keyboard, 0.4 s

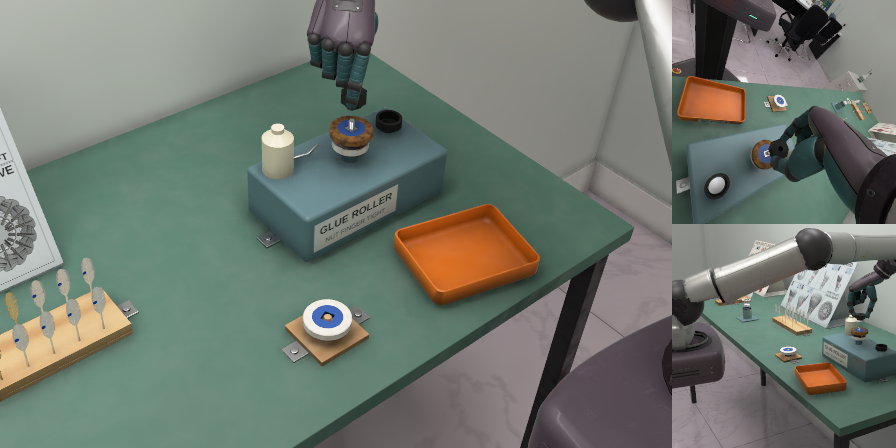R 45 613 935, 0 100 0, -10 0 -99, 15, tips 17 25 124, 15 66 125, 6 45 63, -11 43 56, -22 41 51. Camera 791, 3 66 75, 100 -4 0

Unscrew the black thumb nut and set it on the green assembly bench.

> a2 r11 s6 e8 x14 thumb -2 -12 7 index -3 11 7
